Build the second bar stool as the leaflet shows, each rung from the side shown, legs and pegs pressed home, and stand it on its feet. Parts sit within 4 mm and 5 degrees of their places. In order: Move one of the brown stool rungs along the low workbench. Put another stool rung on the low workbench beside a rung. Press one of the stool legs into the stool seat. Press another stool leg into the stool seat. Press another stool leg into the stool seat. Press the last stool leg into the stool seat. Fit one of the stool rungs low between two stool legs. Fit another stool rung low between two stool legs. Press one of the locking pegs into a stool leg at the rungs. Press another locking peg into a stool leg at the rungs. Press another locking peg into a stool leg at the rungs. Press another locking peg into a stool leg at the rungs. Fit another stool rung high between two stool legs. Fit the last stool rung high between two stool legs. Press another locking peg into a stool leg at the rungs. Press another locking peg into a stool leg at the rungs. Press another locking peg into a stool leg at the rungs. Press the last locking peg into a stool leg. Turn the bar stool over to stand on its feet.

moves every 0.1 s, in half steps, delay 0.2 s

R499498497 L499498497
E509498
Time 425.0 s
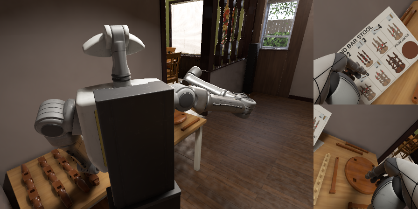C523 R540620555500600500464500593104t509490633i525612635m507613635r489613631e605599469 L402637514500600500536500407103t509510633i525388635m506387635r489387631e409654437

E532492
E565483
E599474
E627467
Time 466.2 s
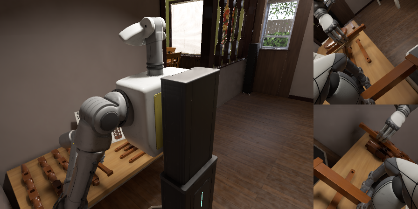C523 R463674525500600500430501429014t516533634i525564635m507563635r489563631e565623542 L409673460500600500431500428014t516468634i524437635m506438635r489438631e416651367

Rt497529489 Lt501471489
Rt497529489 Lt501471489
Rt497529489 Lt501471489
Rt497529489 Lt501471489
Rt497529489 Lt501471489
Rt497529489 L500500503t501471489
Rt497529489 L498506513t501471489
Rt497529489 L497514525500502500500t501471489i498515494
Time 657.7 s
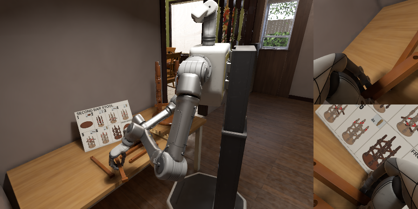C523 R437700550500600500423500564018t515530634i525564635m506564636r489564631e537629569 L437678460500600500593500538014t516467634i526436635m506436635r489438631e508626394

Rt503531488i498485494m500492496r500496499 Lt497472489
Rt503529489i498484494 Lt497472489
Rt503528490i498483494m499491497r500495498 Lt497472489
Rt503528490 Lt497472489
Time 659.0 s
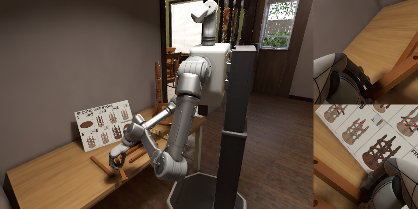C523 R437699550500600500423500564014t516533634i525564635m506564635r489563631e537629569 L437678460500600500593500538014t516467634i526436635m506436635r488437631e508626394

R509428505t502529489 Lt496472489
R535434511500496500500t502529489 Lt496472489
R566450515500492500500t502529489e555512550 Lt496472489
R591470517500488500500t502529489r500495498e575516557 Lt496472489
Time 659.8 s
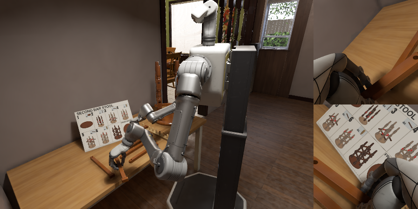C523 R459682554499600500417499556014t516533634i525564635m506564635r488563631e557632586 L437678460500600500593500537014t516467634i526436635m506436635r488437631e508626394

R600502524499486498500t502529489e590492550 Lt496472489
R602502523500486500500t502529489e590484550 Lt496472489
R602500523500488500500t502529489r500495498e592478549 Lt496472489
R602500523499488498500t502529489e593474547 Lt496472489
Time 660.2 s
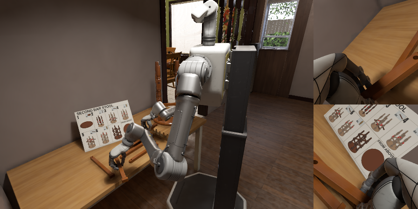C523 R477682559499600500412499548014t516533634i525564635m506564635r488563631e577631596 L437678460500600500593500538014t516467634i526436635m506436635r488437631e508626394

R599500522499486498500t501529489e589470544 Lt496472489m500507498
R587500519500488500500t501529489e578468538 Lt496472489
R570498515500490500500t501529489 L500498500t496472489
R553498512499494498500t501529489 Lt496472489
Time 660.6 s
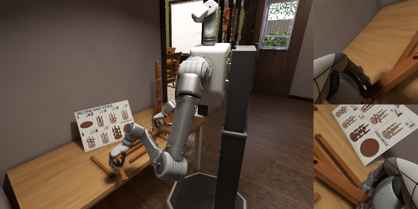C523 R498682563499600500408499540014t516533634i525564635m506564635r488563631e595625605 L437678460500600500593500537014t516467634i526436635m507436636r488437631e508626394

R541500508499496498500t501529489 Lt496472489
R523498503t501529489 Lt496472489
Rt501529489 Lt496472489
Rt501529489 Lt495472489
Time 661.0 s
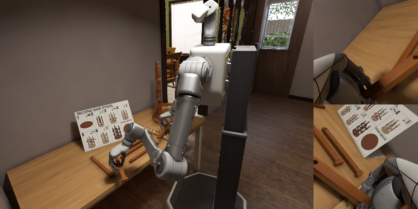C523 R508682565499600500407500536014t516533634i525564635m506564635r488563631e603621608 L437678460500600500593500537014t516467634i526436635m507436636r488437631e508626394

Rt501529489 Lt495472489
Rt501529489 Lt495472489i497514495
Rt501529489 Lt495472489
R502494499t501529489 L502494499t495473489
R502484499t501529489e496486502 L502486499t495473489e498486501
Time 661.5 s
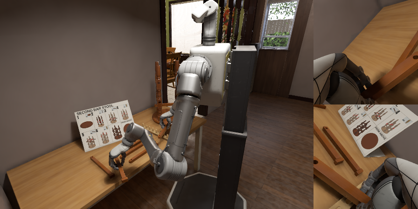C523 R508682565500600500407500536014t516533634i525564635m506564635r488563631e603621608 L437678460499600500593501537014t516466634i525436635m507436636r488437631e508626394

R502472499t501528489e496470502 L502472499t495473489i498515494r501506497e499472503
R500458500t501528489e498458501 L502456499t495473489m499508496e499460503
R502448499t501529489e499456503 L502446499t495473489e496456502
R502446499t500528489e499456503 L502444499t495473490m500507497r500504498e496456502
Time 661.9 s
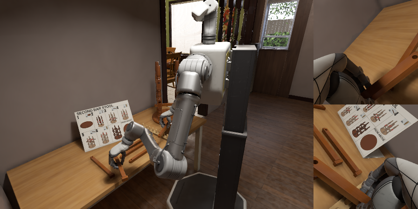C523 R508676565500600500407500536014t516533634i525564635m506564635r488563631e603616608 L437673460500600500593501538014t516467634i525436635m507436636r489438630e508621394

R502452499t500528489e498458501 L502452499t495472489e496458502
R502456499t500528489e498458501 L502458499t495472489e499460503
R502456499t500528489e498458501 L500458500t495472489e497458503
R502458499t500528489r501495498e500458500 L502456499t495472489i498514495e499458503
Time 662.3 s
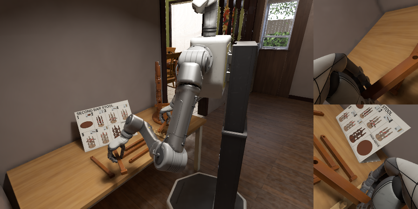C523 R508666565500600500407500536014t516533634i525564635m506564635r488563631e603607608 L437663460499600500593501538014t516467634i525436635m507436636r489437630e507612394

R502460499t500528489e499458498 L502458499t495472489e499458503
R502458499t500528489e500458500 L502456499t495473490e499458503
R502454499t500528489e498456501 L502454499t495473490e496458502
R500454500t500528489e498458501 L502456499t495473490e496458502
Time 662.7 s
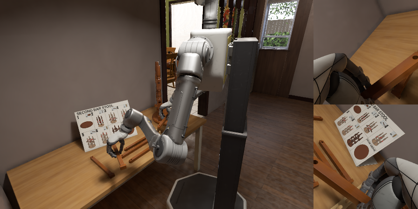C523 R508658565500600500407500536014t516533634i525564635m506564635r489563631e603598608 L437654460500600500593501538014t516467634i524436635m507436636r489437630e508603394

R500460500t500528489e500458500 L502460499t495472490e499458503
R503470501t500528489e501458497 L502470499t495472490e500460504
Rt500528489e499474498 L502484499t495472490e500474504
R502494499t500528489 Lt495473489
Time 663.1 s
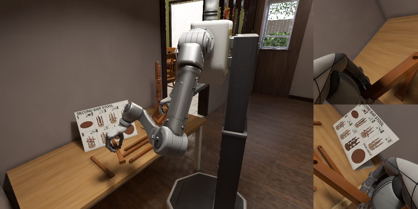C523 R508650565500600500407500536014t516533634i525564635m506564635r489563631e603590608 L437646460499600500593501538014t516467634i524436635m507436636r489437630e508594394

Rt500528489 Lt495473489
Rt500528489 Lt495473489
Rt500528489 Lt494473490
Rt500528489 Lt494473490
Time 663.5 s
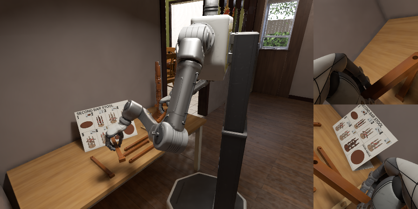C523 R508649565500600500407500536014t516533634i525564635m506564635r489563631e603588608 L437646460500600500593500538014t516467634i524436635m507436636r489437630e508593394

Rt500528489 Lt494473490m499508497r500504499 B496495493
Rt500528489 Lt494473490 B488485479
Rt500528489 Lt494473489 B477474462
Rt500528489 L511490508498500501500t494473489 B468465448
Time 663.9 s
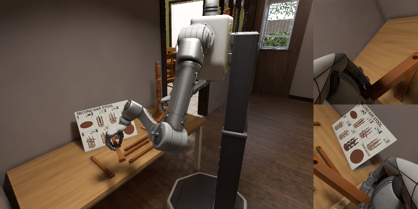C523 R512649568500600500408500538014t516533634i525564635m506564635r489563631e609589609 L438647464500600500594500535014t516467634i524436635m507436636r489437631e508593397

Rt500528489 Lt494473489 B462459440
Rt499528489 L505494502t494473489m500508496 B460457436
Rt499528489 Lt494473489 B463460440
Rt499528489 Lt494473489 B469466449
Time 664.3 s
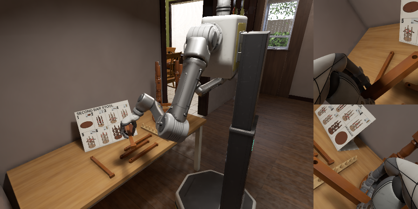C523 R552649588499600500416500555014t516533634i525564635m506564635r489563631e648588610 L461645500499600499599501517014t516466633i524436635m507436636r489437631e514593417

Rt499528489 Lt494473490 B478475463
Rt499528489 Lt494473490 B488486479
Rt499528489 Lt494473490 B499491492
Rt499528489 Lt494473490 B510484496
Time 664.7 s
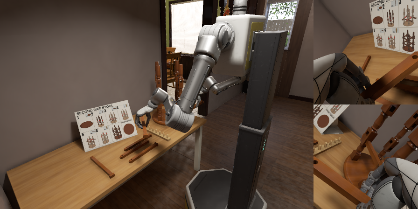C523 R572649594499600500421499562014t516533634i525564635m506564635r489563631e674589607 L473645515499600499600501508014t516466633i524436635m507436635r489437631e520593431

Rt499528489 Lt494473490 B519471494
Rt499528489 Lt494473490 B525460491
Rt499528489 Lt494473490 B528454489
Rt499528489 Lt494473490 B528452489
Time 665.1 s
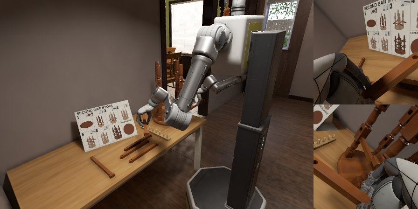C523 R574649606500600500423500563014t516533634i525564635m506564635r489563631e679588618 L474646529500600500600500507014t516467634i524436635m507436635r489437631e521593445

Rt499528489 Lt494473490 B526456490
Rt499528489 Lt493473490i499514495 B520466492
Rt499528489 Lt493473490 B513479495
Rt499528489 Lt493473490
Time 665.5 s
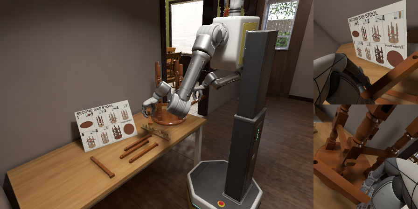C523 R583649630499600499425500566014t516533634i525564635m506564635r489563631e686588636 L480645556499600499600501503014t516467634i525436635m507436635r489437631e523593468

Rt499528489 Lt493473489i498513495
Rt499528489i498484494 Lt493473489r500505498
Rt499528489 Lt493473489
Rt499528489 Lt493473490
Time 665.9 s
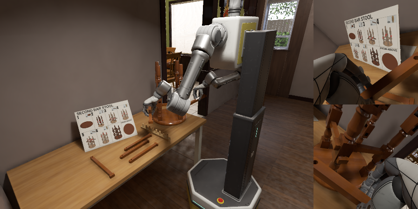C523 R583649630500600500425500566014t516533634i525564635m506564635r489563631e687589638 L480646556500600500600500503014t516467633i526436635m507436635r489437631e523593470

Rt499528489 Lt493473490
Rt499528489 Lt493473490
Rt499528489 Lt494473490
Rt499528489 Lt494473490
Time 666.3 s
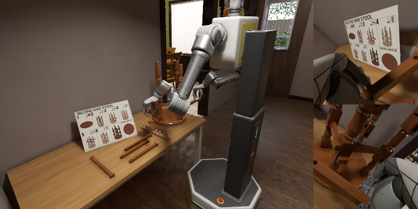C523 R583649631500600500425500566014t516533634i525564635m506564635r489563631e687588638 L480645557500600500600500503014t516467633i526436635m507437635r489437631e523593470

Rt499528489 Lt494473490
Rt499528489 Lt494473490
Rt499528489 L510498507t494473490
Rt499528489 L520500515t494473490
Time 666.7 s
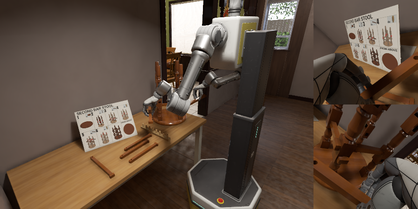C523 R583649631500600500425500566014t516533634i525564635m506564635r489563631e687588638 L480646557500600500600500503014t516467633i526436635m507437635r489437631e523593470

Rt499528489 L532500527t494473490
Rt499528489 L542502540t494473490
Rt499528489 L550500552501502501500t494473490e515524547
Rt499528489 L556500555t494473490e515522550
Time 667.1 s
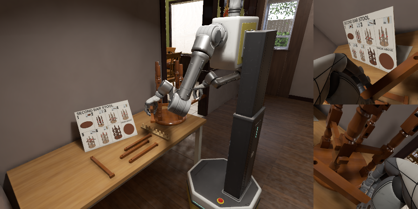C523 R583649631500600500425500566014t516533634i525564635m506564635r489563631e687588638 L485646562500600500600500503014t516467633i526436635m507437635r489437631e526596475

Rt499528489 L558500555t494473490e519524551
Rt499528489 L561502552t494473490e523524553
Rt499528489 L549502550t494473490
Rt499528489 L530502546t494473490
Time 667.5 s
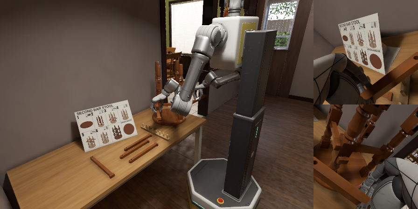C523 R583649631500600500425500566014t516533634i525564635m506564635r489563631e687589638 L497646574499600500600501503014t516467633i526436635m507437635r489437631e530601486

Rt499528489 L512500538t494473490
Rt499528489 L502498528t494473490
Rt499528489 L501496516t494473490
Rt499528489 Lt494473490
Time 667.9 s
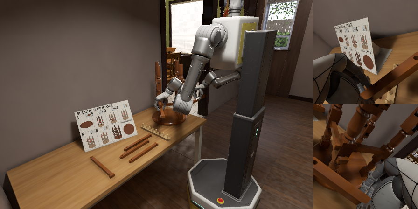C523 R583649631500600500425500566014t516533634i525564635m506564635r489563631e687589638 L501647582499600500600501503014t516467633i526436635m507437635r489437631e532604494

Rt499528489 Lt494473490
Rt499528489 Lt494473490
Rt499528489 Lt494473490
Rt499528489m500494497 Lt494473490
Rt499528489 L499500499t494473490
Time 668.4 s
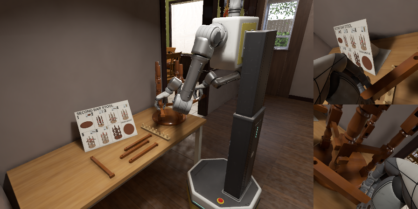C523 R583649631500600500425500566014t516533634i525564635m506564635r489563631e687589638 L501647583499600500600501502014t516467633i526436635m507437635r489437631e532604495

Rt499528489 Lt494473490
Rt499528489 Lt494473490
Rt499528489 L500498497t494473490
Rt499528489 Lt494473490
Rt499528489 Lt494473490
Rt498528489 L500498500t494473490
Rt498528489 L499496501t494473490
Rt498528489 L499494504501502501500t494473490
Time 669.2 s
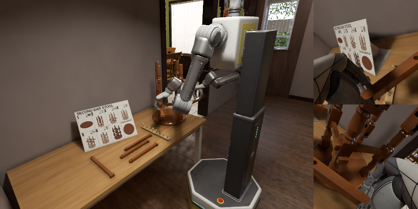C523 R583649631500600500425500566014t516533634i525564635m507564635r489563631e687589638 L501647583499600500600501502014t516467633i526436635m507437635r489437631e532604495

Rt499528489 L499496504t494473490
Rt499528489 L499498504t494473490
Rt498528489 L501500504t494473490
Rt498528489 L501498507t494473490
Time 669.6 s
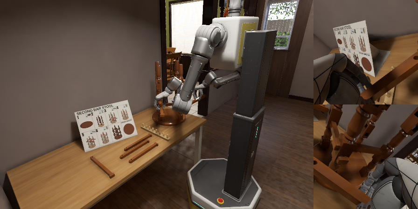C523 R583649631500600500425500566014t516533634i525564635m507564635r489563631e687589638 L500646584498600501600502502014t516467633i526436635m507437635r489437631e531604496

Rt498528489 L500498508t494473490
Rt498528489 L501498510t494473490
Rt498528489 L501498510t494473490
Rt498528489i497484493 L500498511t494473490
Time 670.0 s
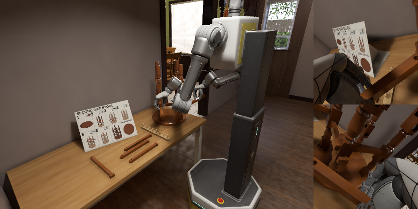C523 R583649631500600500425500566014t516533634i525564635m507564635r489563631e687589638 L500647586498600501600502502014t516467633i526436635m507437635r489437631e531604497

Rt498528489 L500498511t494473490
Rt498528489 L501498510t494473490r500504498
Rt498528489m500494498 L501498510t494473490
Rt498528489 L501498510t494473490e493496515
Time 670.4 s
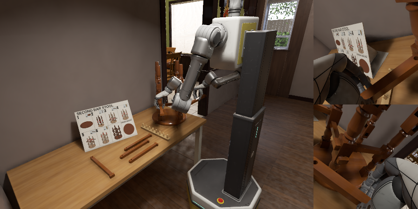C523 R583649631500600500425500566014t516533634i524564635m507564635r489563631e687589638 L500647588498600501600502502014t516467633i526436635m507437635r489437631e531604500

Rt498528489 L501498510t494473490
Rt498528489 L498496510500500500500t494473490r500503499
Rt498528489 L500496511t494473490
Rt498528489 L500498511t494473490
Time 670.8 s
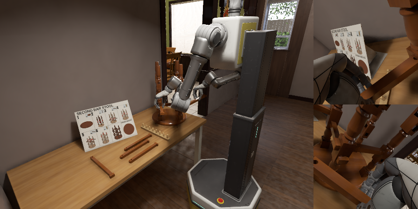C523 R583649631500600500425500566014t516533634i524564635m507564635r489563631e687588638 L500647591498600500600502502014t516467633i526436635m507437635r489437630e530603503

Rt498528489 L501498510t494473490
Rt498528489 L500498508t494473490
Rt498528489 L500498508t494473490
Rt498528489 L500498511t494473490
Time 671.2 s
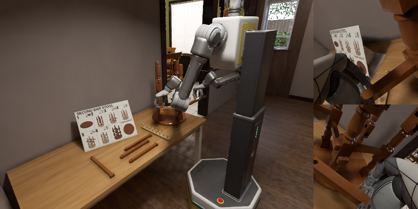C523 R583649631500600500425500566014t516533634i524564635m507564635r489563631e687588638 L500646593499600500600501502014t516467633i526436635m507437635r489437630e530604505

Rt498528489 L500496511t494473490
Rt498528489 L500496511t494473490
Rt498528489 L500498508t494473490
Rt498528489 L500498508t494473490
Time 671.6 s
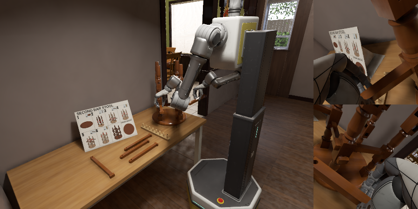C523 R583649631500600500425500566014t516533634i524564635m507564635r489563631e687588638 L500646596499600500600501502014t516467633i526436635m507437635r489437630e530603508

Rt498528489 L500498511t494473490
Rt498528489 L500498511t494473490
Rt498528489 L498498510t494473490
Rt498528489 L500498508t494473490
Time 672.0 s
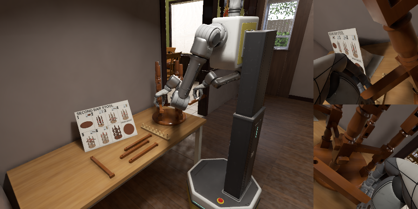C523 R583649631500600500425500566014t516533634i524564635m507564635r489563631e687588638 L500646599499600500600501502014t516467633i526436635m507437635r489437630e530603510

Rt498528489 L501498510t494473490
Rt498528489 L501496510t494473490
Rt498528489 L501496510t494473490i497514495
Rt498528489 L501496510t494473490
